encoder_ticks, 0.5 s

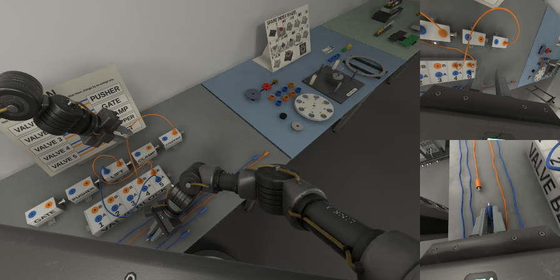R joints 47 -16 -101 61 -50 5 -158, 223 226 16, -51 49 -71, 69 72 0, 13. L joints 93 71 -108 127 -47 -17 1, 470 344 246, 42 -28 -86, 58 -65 49, 22. Torso joints 885. Base. Camera 123 11 752, 59 8 -81, 14 -99 0
2584,1870,902,2746,1474,2101,254,13,3106,2861,818,3493,1508,1849,2059,22,885,0,0,2048

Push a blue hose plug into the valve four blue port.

2608,1887,933,2823,1447,2070,317,0,3106,2861,818,3493,1508,1849,2060,22,885,0,0,2048
